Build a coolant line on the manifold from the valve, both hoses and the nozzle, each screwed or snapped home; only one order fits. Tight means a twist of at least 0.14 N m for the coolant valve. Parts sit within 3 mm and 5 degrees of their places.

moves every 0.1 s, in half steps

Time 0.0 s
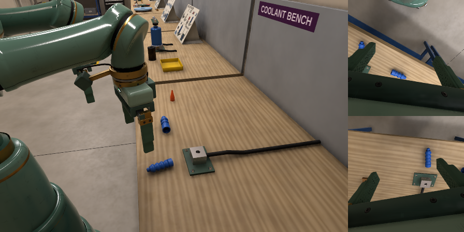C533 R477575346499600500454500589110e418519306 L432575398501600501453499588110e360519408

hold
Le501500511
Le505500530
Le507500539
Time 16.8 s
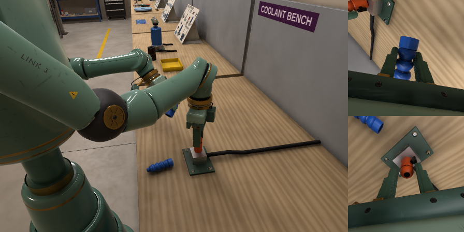C533 R514610382499600500521500598035e467550329 L496609427556576467466557575031e394566438

R500500500500394500500
R500500500500394500500
R500500500500394502500
R500500500500394502500
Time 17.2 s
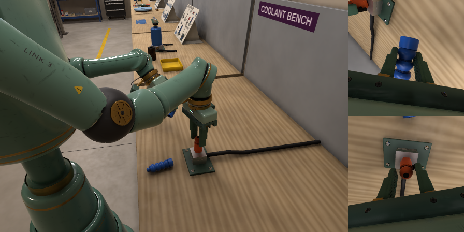C533 R515610381499600499444500583035e471548326 L496609427556576467466557575031e394566438

R500500500502396500500
R498500500500394500500
R500498498500394500500
R500498500500394500500
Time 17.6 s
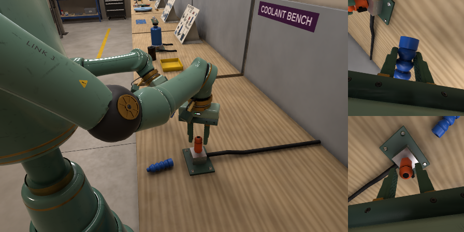C533 R516610382500600499402500518035e474546324 L496609427556576467466557575031e394566438

R500498500500394500500
R500498500500394500500
R500498500500394500500
R500498500500396500500
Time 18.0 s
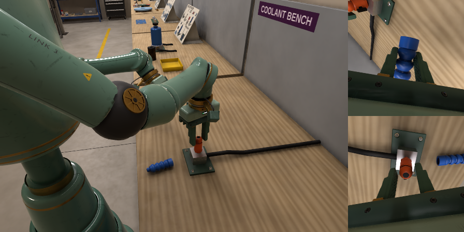C533 R517610383501600499419500441035e477544323 L496609427556576467466557575031e394566438

R498500500500396500500
R498500500500394500500
R500498500500394500500
R500498498500394500500
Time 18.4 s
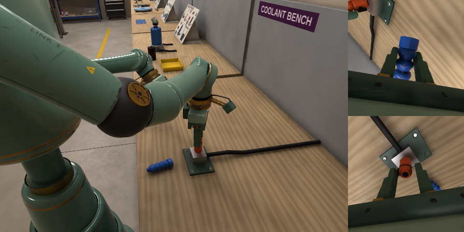C533 R516610384501600500486500401035e479542322 L496609427556576467466557575031e394566438

R500500498500394500500
R500500500500394500500
R498500500500402500500
R498498500500438500500
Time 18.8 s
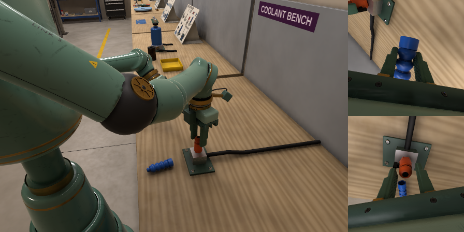C533 R515610384501600500560500420035e481541321 L496609427556576467466557575031e394566438

hold
hold
R500500500500500500465
hold
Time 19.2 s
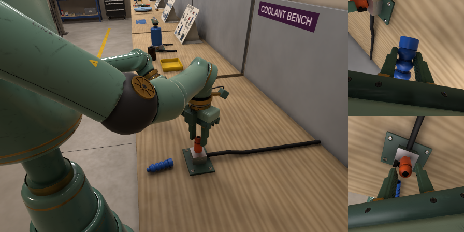C533 R515610384501600501567500426023e481540321 L496609427556576467466557575031e394566438

hold
hold
R500500498500508500500
R500500498500548500500
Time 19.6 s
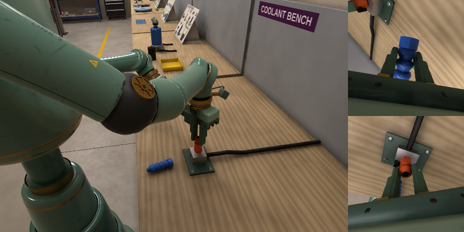C533 R515610384501600501562500421022e481541321 L496609427556576467466557575031e394566438

R500500498500588500500
R500500498500606500500
R500500498500610500500
R500500498500610500500
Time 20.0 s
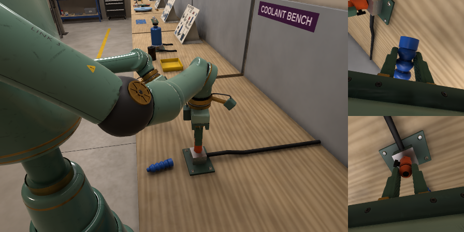C533 R516610384501600500488500401022e479542322 L496609427556576467466557575031e394566438

R502500499500612500500
R503500497500612500500
R501500496500610500500
R501500496500610500500
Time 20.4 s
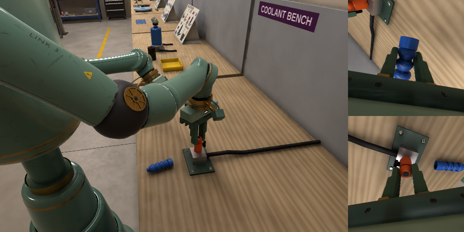C533 R516610383500600499418500443022e477544323 L496609427556576467466557575031e394566438

R501500496500610500500e494506500
R501500496500610500500
R501500496498612500500
R499500496498612500500
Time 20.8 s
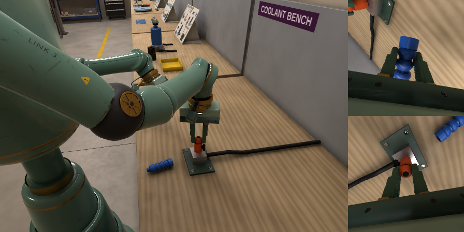C533 R516610382499600499403500523022e475546324 L496609427556576467466557575031e394566438

R499500496500610500500
R499500496500610500500
R499500496500610500500
R499500496500610500500
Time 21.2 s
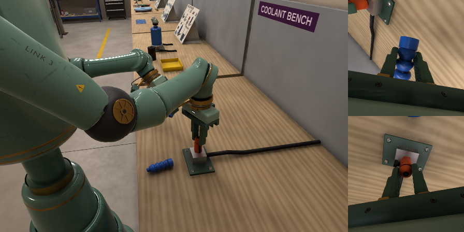C533 R515610382499600500451500587022e471548326 L496609427556576467466557575031e394566438

R497500497500610500500
R497500497500612500500
R497500497500612502500
R496500499500610502500e484506514
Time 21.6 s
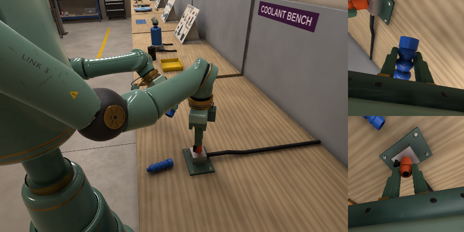C533 R514610383499600501532500595022e467550329 L496609427556576467466557575031e394566438

R496500499500610500500e484506514
R496500499500610500500
R496500499500610500500
R496500499500610500500
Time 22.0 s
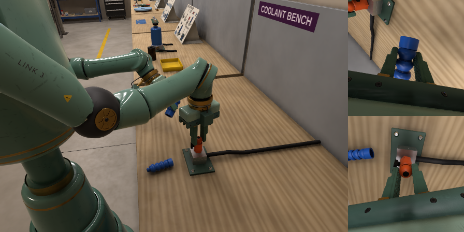C533 R514610384500600501592500540022e462552333 L496609427556576467466557575031e394566438

R498502500500604500500e488502515
R498502500500564500500e497500503
R498502500500522500500
hold
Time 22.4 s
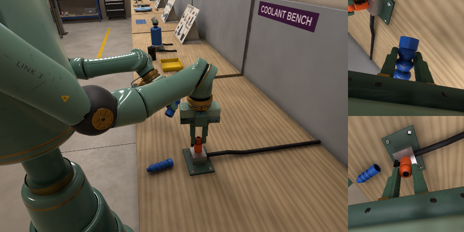C533 R514610384500600501600500502022e461552335 L496609427556576467466557575031e394566438

hold
R498502500500500500514
R498502500500500500513
hold
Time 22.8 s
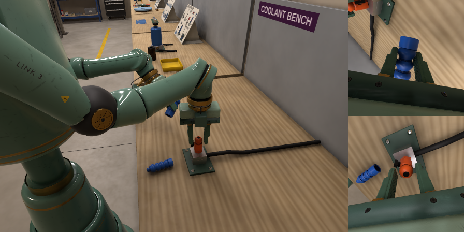C533 R514610384500600501600500501035e461552335 L496609427556576467466557575031e394566438

hold
R500498502500476500500
R500498500500434500500
R500498498500406500500
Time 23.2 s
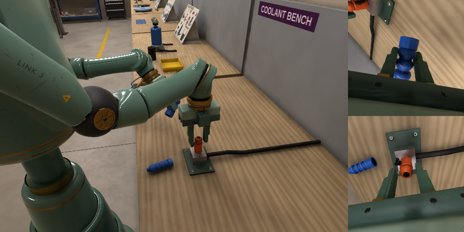C533 R514610384500600501594500533035e462552334 L496609427556576467466557575031e394566438

R500500500501398502500
R500500500501398502500e524494479
R500498500500398500500e524494477
R498498500500396500500e521492481
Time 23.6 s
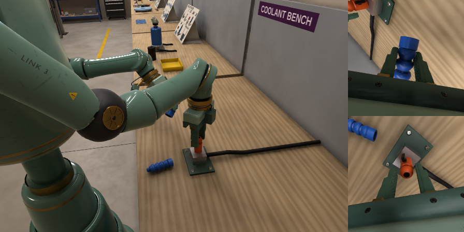C533 R514610383499600500543500590035e466551330 L496609427556576467466557575031e394566438

R500498500500396500500
R500500500500398500500
R500500500500398502500
R498500500500396502500
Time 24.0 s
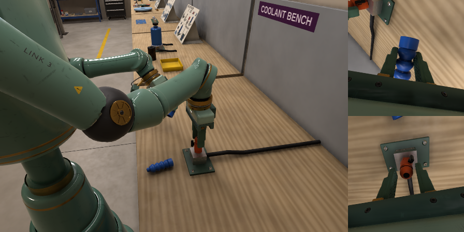C533 R514610382499600499467500594035e470549327 L496609427556576467466557575031e394566438

R498498500502398500500
R498498500502396500500
R500498500500396500500
R502498500500398500500
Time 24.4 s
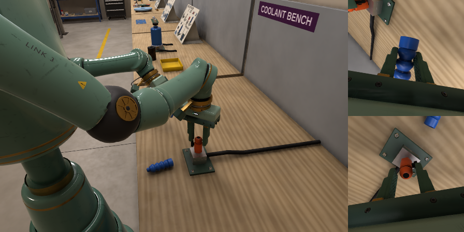C533 R515610381499600499415500552035e473547324 L496609427556576467466557575031e394566438

R500498500500398500500
R499498498500398500500
R498500500500396500500
R500500500500396500500
